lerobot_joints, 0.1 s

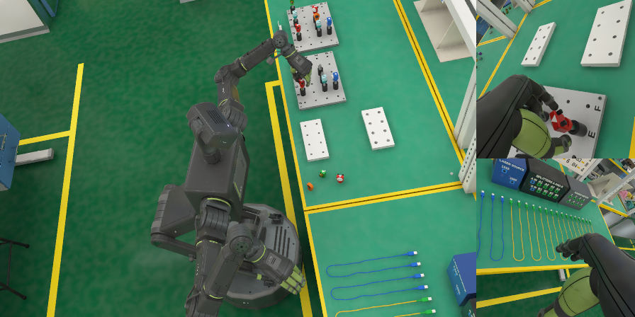R joints 144 81 -87 116 -88 115 -131, 317 -401 332, 0 0 -100, 94 -34 0, 96, tips 15 -12 123, 21 106 124, 4 106 125, -13 107 122, -28 104 102. L joints 131 117 -103 99 103 -91 -44, 273 550 101, 0 0 -100, -85 52 0, 25, tips 15 -19 124, 15 -75 125, 7 -43 70, -10 -41 61, -21 -39 55. Torso joints 280. Camera 519 -871 1750, -24 51 -83, 97 15 -19
{"right_j1.pos": 144.0, "right_j2.pos": 81.4, "right_j3.pos": -86.6, "right_j4.pos": 115.9, "right_j5.pos": -88.1, "right_j6.pos": 114.9, "right_j7.pos": -131.1, "right_grip.pos": 100, "right_thumb_x.pos": 15.0, "right_thumb_y.pos": -12.0, "right_thumb_z.pos": 123.1, "right_index_x.pos": 21.1, "right_index_y.pos": 105.7, "right_index_z.pos": 124.2, "right_middle_x.pos": 4.0, "right_middle_y.pos": 106.2, "right_middle_z.pos": 125.3, "right_ring_x.pos": -12.5, "right_ring_y.pos": 106.7, "right_ring_z.pos": 121.6, "right_little_x.pos": -28.1, "right_little_y.pos": 104.4, "right_little_z.pos": 102.2, "left_j1.pos": 131.5, "left_j2.pos": 116.7, "left_j3.pos": -103.4, "left_j4.pos": 98.7, "left_j5.pos": 102.7, "left_j6.pos": -90.7, "left_j7.pos": -43.8, "left_grip.pos": 26, "left_thumb_x.pos": 14.5, "left_thumb_y.pos": -18.8, "left_thumb_z.pos": 124.0, "left_index_x.pos": 14.8, "left_index_y.pos": -74.5, "left_index_z.pos": 125.0, "left_middle_x.pos": 6.6, "left_middle_y.pos": -43.1, "left_middle_z.pos": 69.6, "left_ring_x.pos": -9.7, "left_ring_y.pos": -40.6, "left_ring_z.pos": 60.6, "left_little_x.pos": -21.3, "left_little_y.pos": -38.9, "left_little_z.pos": 54.8, "t1.pos": 280.1}

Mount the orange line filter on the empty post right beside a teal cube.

{"right_j1.pos": 144.0, "right_j2.pos": 81.4, "right_j3.pos": -86.6, "right_j4.pos": 115.9, "right_j5.pos": -88.1, "right_j6.pos": 114.9, "right_j7.pos": -131.1, "right_grip.pos": 100, "right_thumb_x.pos": 14.9, "right_thumb_y.pos": -11.9, "right_thumb_z.pos": 123.1, "right_index_x.pos": 21.1, "right_index_y.pos": 105.6, "right_index_z.pos": 124.2, "right_middle_x.pos": 3.9, "right_middle_y.pos": 106.2, "right_middle_z.pos": 125.3, "right_ring_x.pos": -12.6, "right_ring_y.pos": 106.7, "right_ring_z.pos": 121.6, "right_little_x.pos": -28.2, "right_little_y.pos": 104.3, "right_little_z.pos": 102.2, "left_j1.pos": 131.3, "left_j2.pos": 115.8, "left_j3.pos": -101.7, "left_j4.pos": 98.5, "left_j5.pos": 103.2, "left_j6.pos": -92.0, "left_j7.pos": -42.9, "left_grip.pos": 26, "left_thumb_x.pos": 14.7, "left_thumb_y.pos": -18.7, "left_thumb_z.pos": 124.0, "left_index_x.pos": 14.8, "left_index_y.pos": -74.5, "left_index_z.pos": 124.9, "left_middle_x.pos": 6.6, "left_middle_y.pos": -43.3, "left_middle_z.pos": 73.3, "left_ring_x.pos": -9.7, "left_ring_y.pos": -40.4, "left_ring_z.pos": 62.2, "left_little_x.pos": -21.0, "left_little_y.pos": -39.1, "left_little_z.pos": 56.1, "t1.pos": 280.1}
